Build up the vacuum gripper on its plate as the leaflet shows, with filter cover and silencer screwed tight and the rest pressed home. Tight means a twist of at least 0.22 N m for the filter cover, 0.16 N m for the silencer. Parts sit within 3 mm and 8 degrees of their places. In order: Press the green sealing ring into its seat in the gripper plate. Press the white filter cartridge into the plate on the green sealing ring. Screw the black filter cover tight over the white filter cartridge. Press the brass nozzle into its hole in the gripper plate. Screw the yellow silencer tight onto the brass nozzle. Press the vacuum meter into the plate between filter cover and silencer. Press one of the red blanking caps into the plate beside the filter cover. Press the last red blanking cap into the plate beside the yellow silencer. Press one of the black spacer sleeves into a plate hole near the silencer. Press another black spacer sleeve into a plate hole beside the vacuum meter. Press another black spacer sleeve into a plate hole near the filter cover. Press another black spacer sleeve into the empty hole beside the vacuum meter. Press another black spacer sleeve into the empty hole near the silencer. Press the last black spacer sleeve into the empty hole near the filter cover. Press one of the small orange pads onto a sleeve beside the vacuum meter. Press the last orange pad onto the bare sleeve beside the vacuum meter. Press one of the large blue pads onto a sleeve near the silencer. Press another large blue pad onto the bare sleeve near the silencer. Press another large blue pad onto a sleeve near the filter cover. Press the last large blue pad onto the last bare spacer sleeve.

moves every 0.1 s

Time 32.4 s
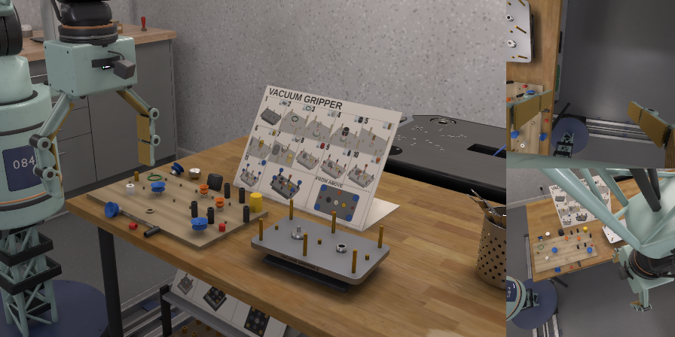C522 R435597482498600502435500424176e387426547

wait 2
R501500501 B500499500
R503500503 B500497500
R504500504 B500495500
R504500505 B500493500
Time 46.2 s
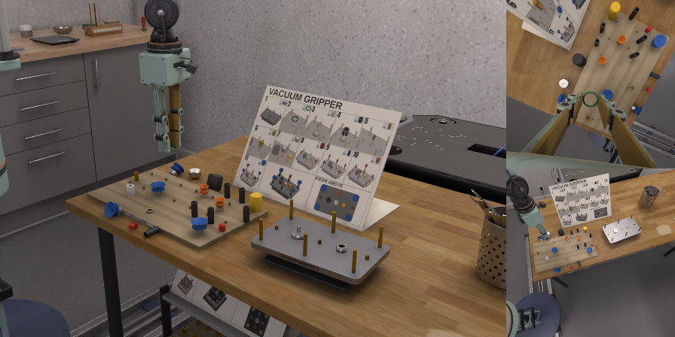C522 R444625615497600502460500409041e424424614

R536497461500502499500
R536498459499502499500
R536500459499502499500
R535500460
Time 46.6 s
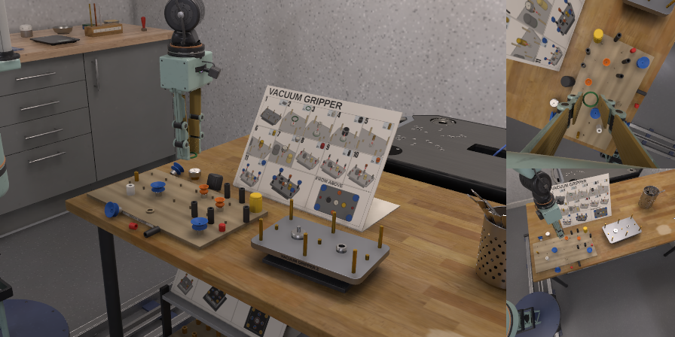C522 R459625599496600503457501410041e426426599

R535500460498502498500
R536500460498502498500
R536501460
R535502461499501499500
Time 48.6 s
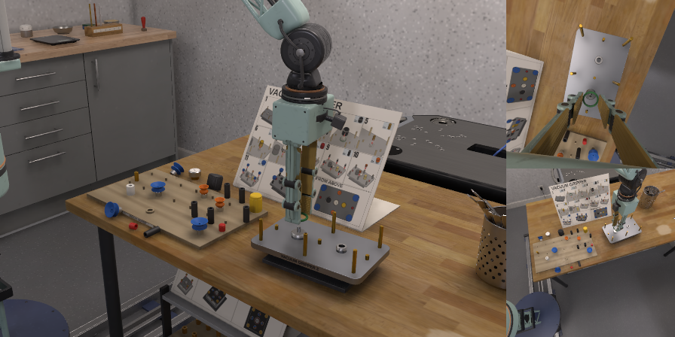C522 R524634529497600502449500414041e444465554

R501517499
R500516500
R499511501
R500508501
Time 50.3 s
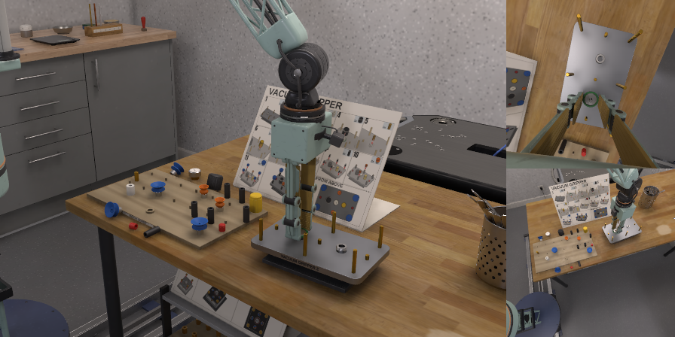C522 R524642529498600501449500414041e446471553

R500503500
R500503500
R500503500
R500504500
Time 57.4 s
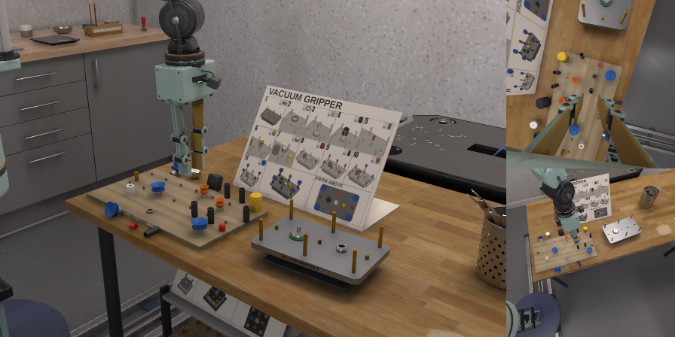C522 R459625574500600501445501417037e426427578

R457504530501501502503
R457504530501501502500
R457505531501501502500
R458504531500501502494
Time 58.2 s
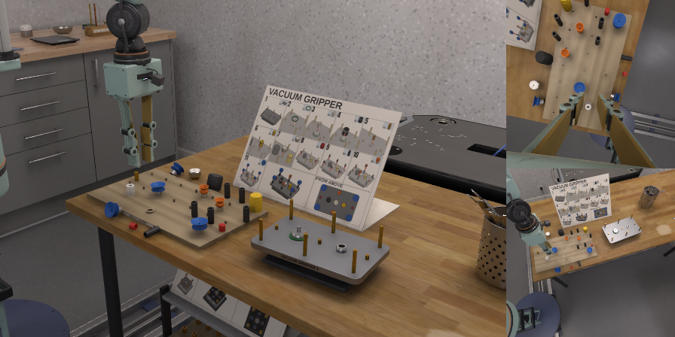C522 R426629597499600500442500418034e426426598

R470520523
R478524516
R486526510
R494527505
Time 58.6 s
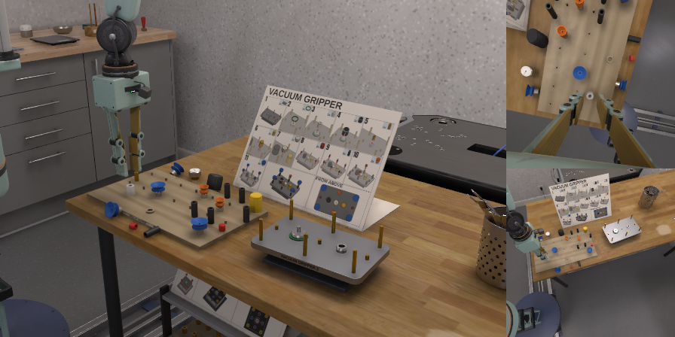C522 R416639604498600501442499419034e434436606

R499526502
R500523500
R499519500
R499515500
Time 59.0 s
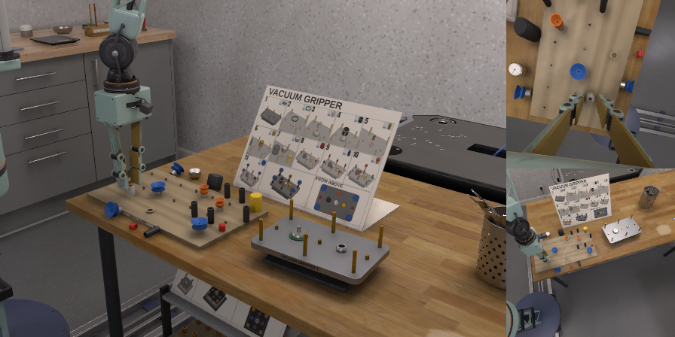C522 R416649605497600501442500419034e441447606

R500512500
R501508500
R500505500
hold
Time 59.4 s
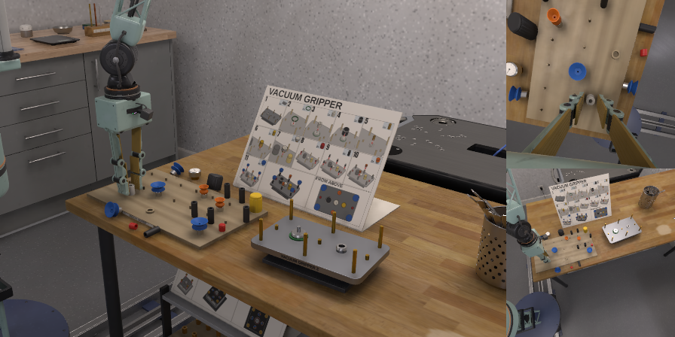C522 R416652605498600501442500419034e444452606

hold
hold
R500500500500500500478
hold
hold
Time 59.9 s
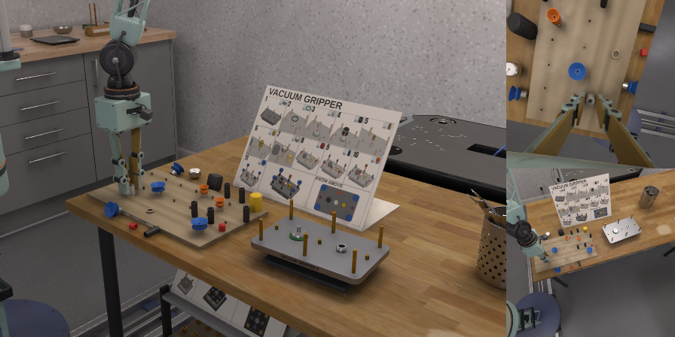C522 R416652605498600501442500419028e444452606

hold
hold
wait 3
R501498500
R500496500
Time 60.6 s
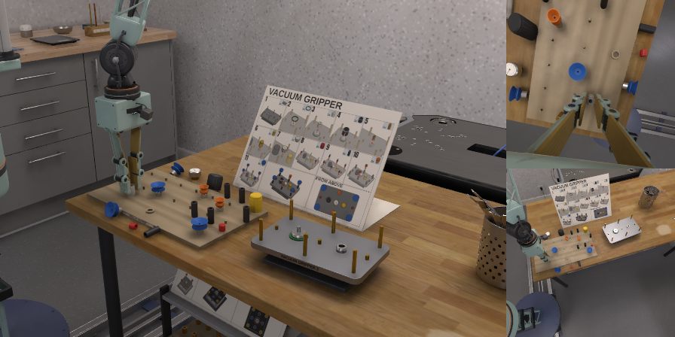C522 R416651605498600501442500419021e444452606

R500491500
R500487500
R499480500
R500475500
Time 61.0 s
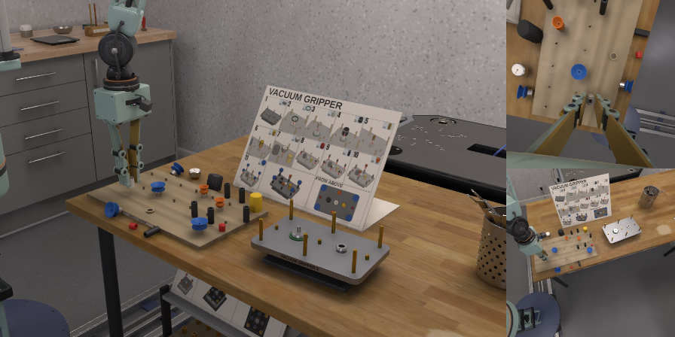C522 R416645605498600501442500419021e440446606

R503470498
R509467494
R517465488
R523465484
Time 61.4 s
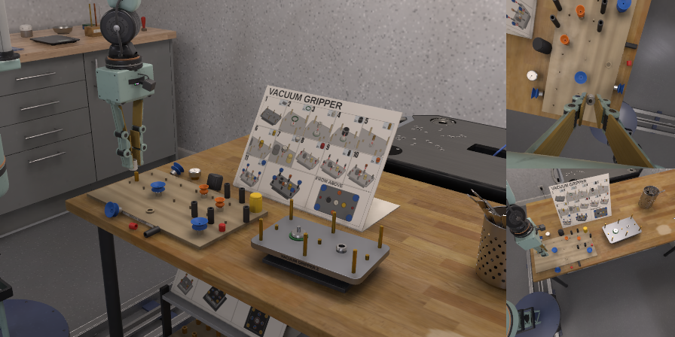C522 R421631601498600502442500419021e430430603

R529468480
R534473476
R538482473
R540492472
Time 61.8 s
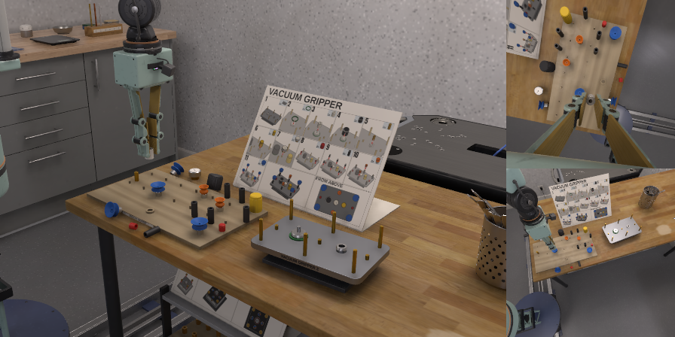C522 R435621592497600502442500419021e420419593

R543498470
R544499468
R544499468
R544500468
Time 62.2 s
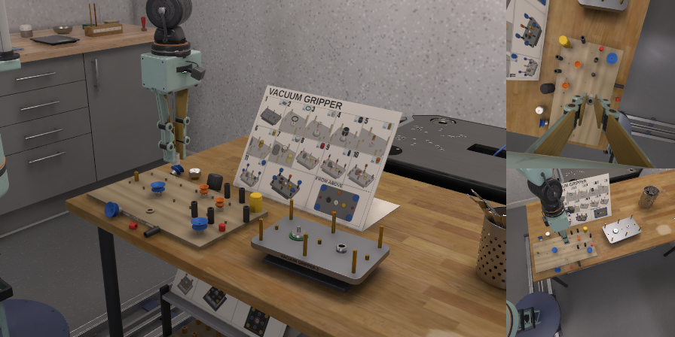C522 R453620579496600503442500419021e421421583

R543501468
R543500468
R543499469
R543500469
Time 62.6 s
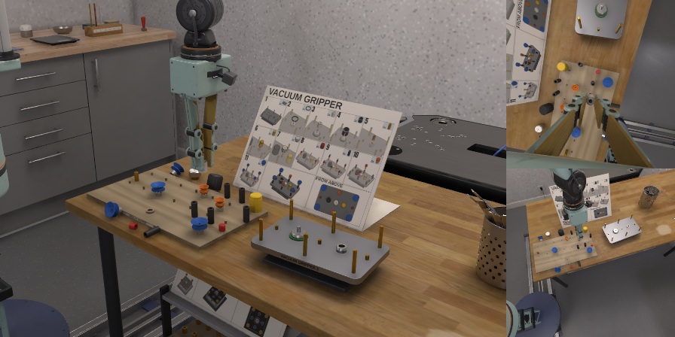C522 R471620566496600503442500419021e425426575

R543501469
R543501468
R543501468
R543501469
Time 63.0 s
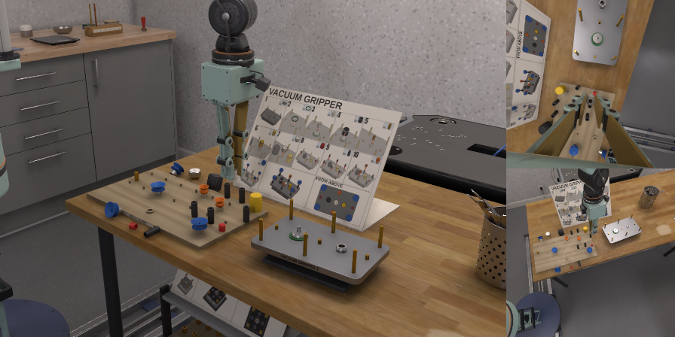C522 R489620553496600502442500419021e429434568

R543501469
R543501469
R543501470
R542502471
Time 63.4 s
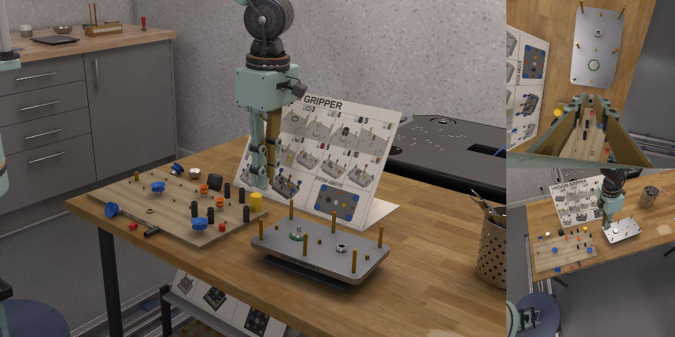C522 R505620543496600502442499419021e434444561

R539506473
R534510476
R528516480
R522520485
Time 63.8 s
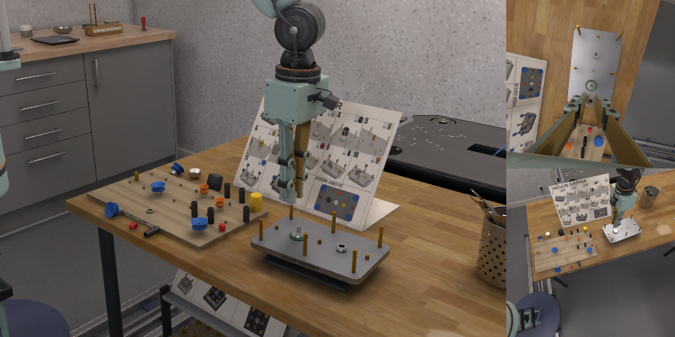C522 R520625532496600502442499419021e440456556

R514522490
R508520495
R503517498
R501515500
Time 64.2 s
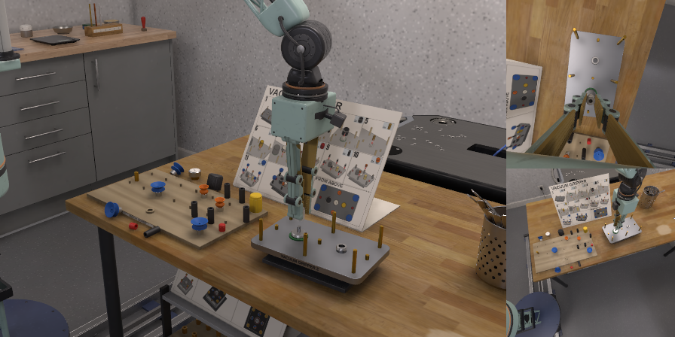C522 R524632529497600502442500419021e444464554

R499512501
R499507501
R500502500
hold
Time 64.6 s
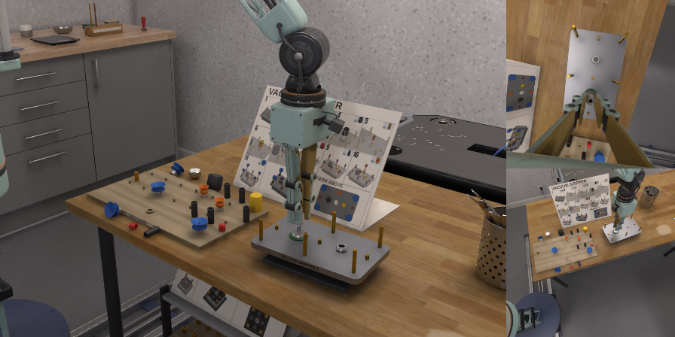C522 R524635529498600501442500419021e444466554

R500501500
hold
hold
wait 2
R500501500
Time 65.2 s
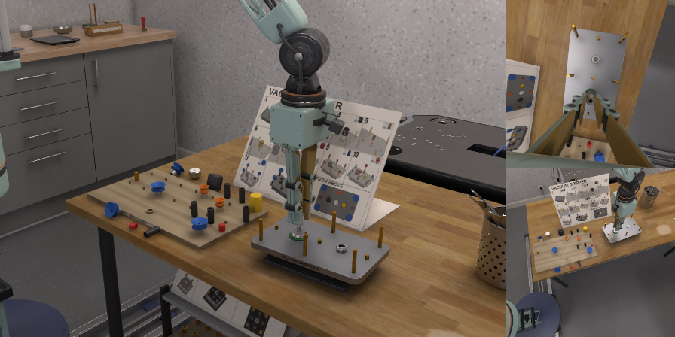C522 R524635529498600501442500419021e444466554

R500503500
R500504500
R500504500
R500503500
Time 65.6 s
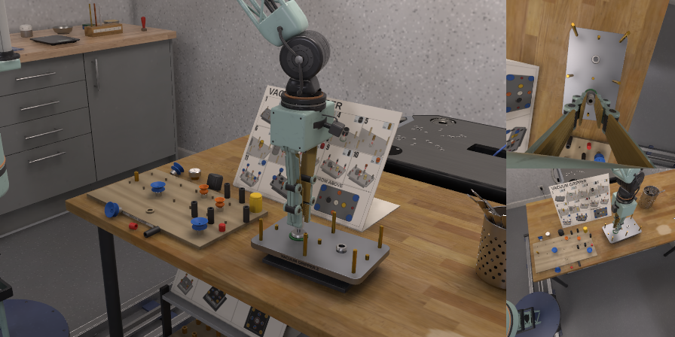C522 R524637529498600501442500419021e445467554

R500504500
R500504500
R500504500
R500504501
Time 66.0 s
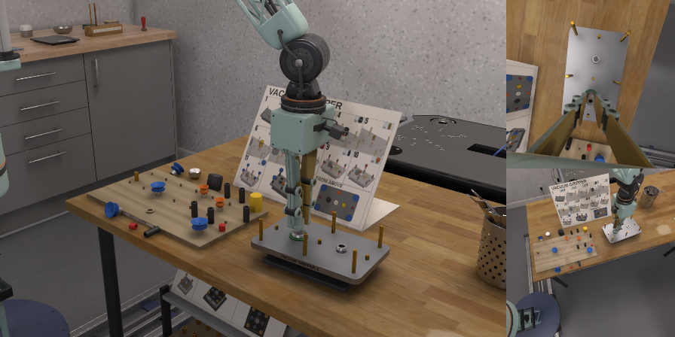C522 R524638529498600501442500419021e445468554

R500504501
R500503500
R500503500
R500503500
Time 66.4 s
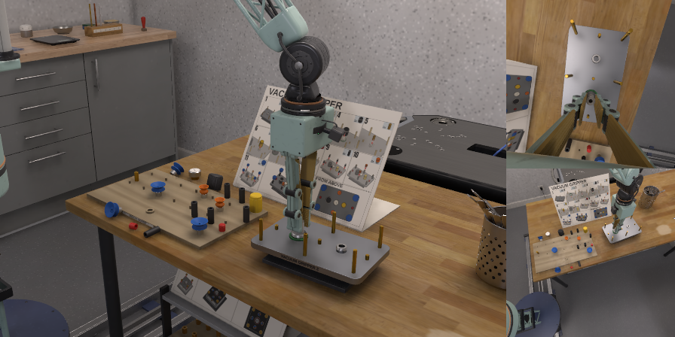C522 R524639530498600501442500419021e446469554

R500503500
R500504500
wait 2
R500502500
R500501500500500500515
R500500500500500500513
hold
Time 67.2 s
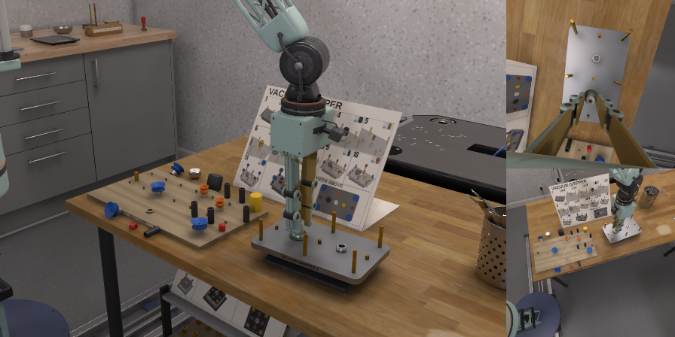C522 R524639530498600501442500419036e446469554

hold
hold
R500499500
R500497500
R500494500
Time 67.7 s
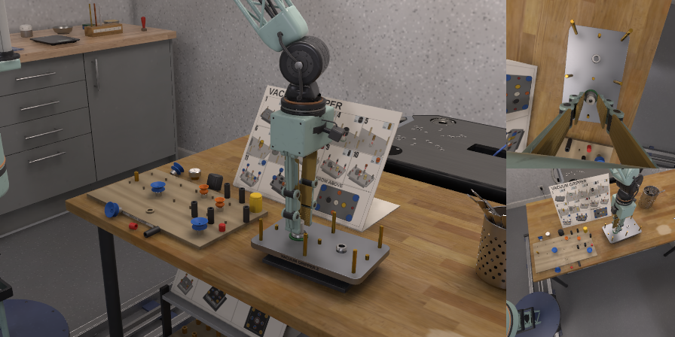C522 R524639530498600501442500419034e446469554

R500491500
R500488500
R500485500
R500486500
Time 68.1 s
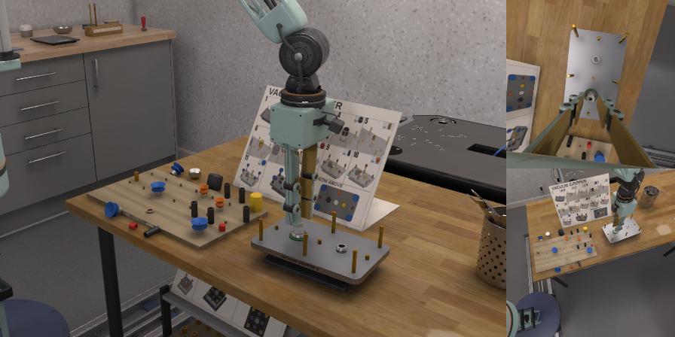C522 R524634530498600501442500419034e444465554

R500489500
R500495500
hold
hold
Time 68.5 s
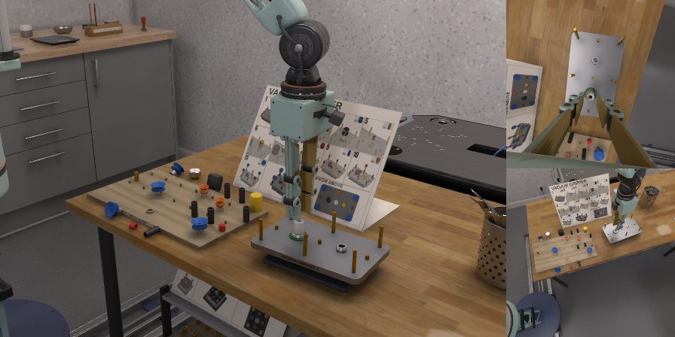C522 R524631530498600501442500419034e443463554

hold
R500495500
R499490501500499500500
R496483507500497500500
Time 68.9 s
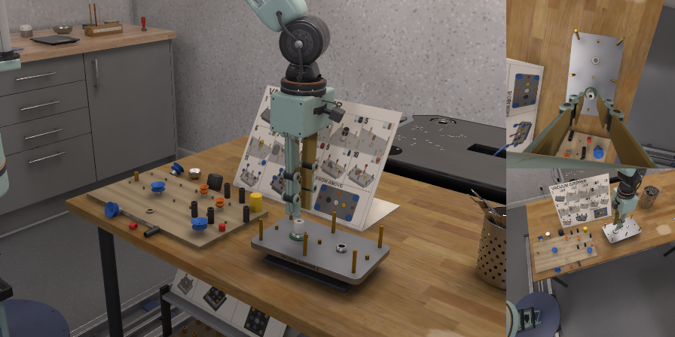C522 R524629530498600501442500419034e443462555

R493480514500494501500
R489482524500489503500
R485488532500485504505
R483494537499483505500
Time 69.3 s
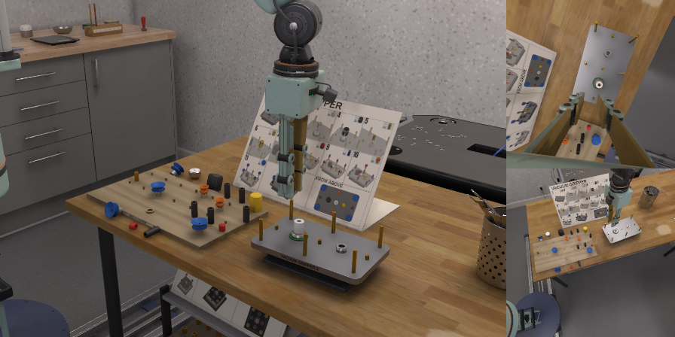C522 R518622541495600500457498410036e440454561

R481498538499482506504
R482501537500482506500
R483503536500482506500
R483503536500482506500
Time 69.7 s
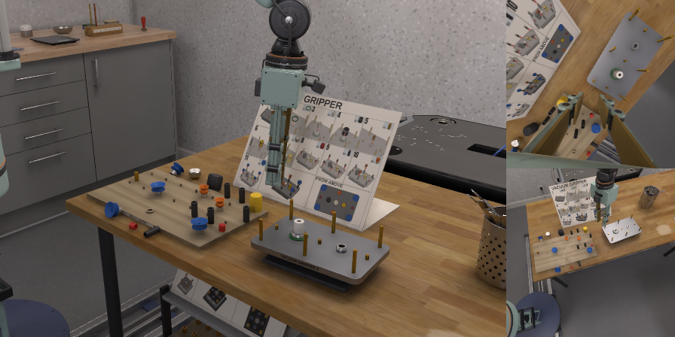C522 R511622556489599496482495402038e440450571

R482505536500482506504
R482505536500482506500
R482504536500482505505
R483504536500482505500
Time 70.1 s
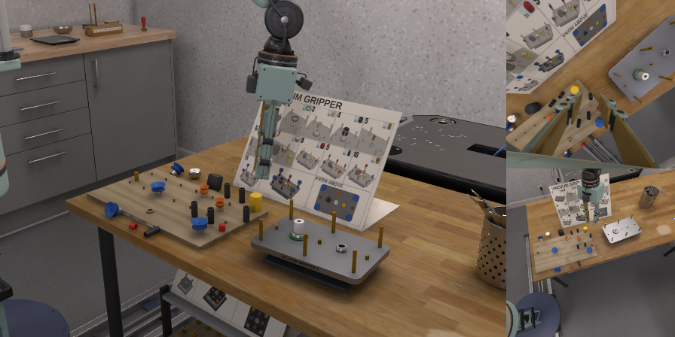C522 R503625571484598492509493401045e441448583

R482504536500483506500
R483504536500483506500
R482504536500482505504
R482503536500482505500
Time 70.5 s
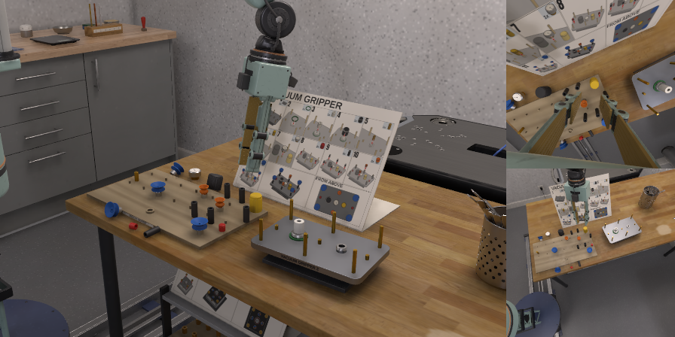C522 R495626585480597486535494407049e441447595

R482503537500482505500
R484504536499482505500
R483504536499482505504
R482504537500483505500
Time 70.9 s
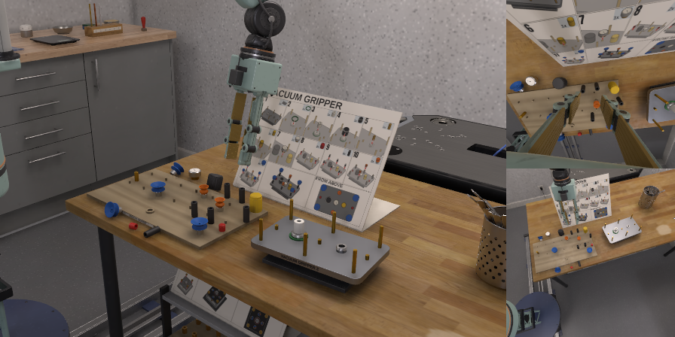C522 R488628601479596479559495419053e441447609

R482504536500483505500
R482506536500485505500
R483509536500487504500
R483514534500492503500
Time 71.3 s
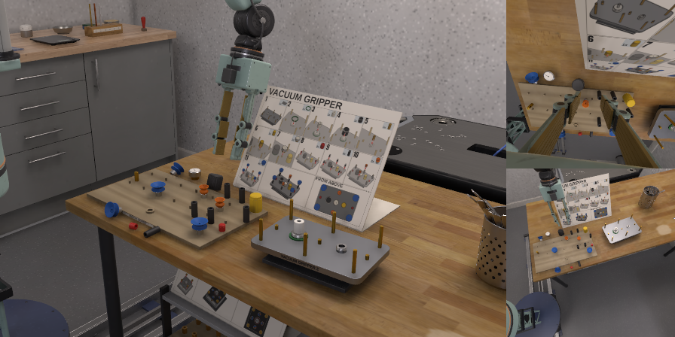C522 R481630613479594474573498432053e439447623

R484518530501496502505
R487523521501498501500
R490526510
R492526502
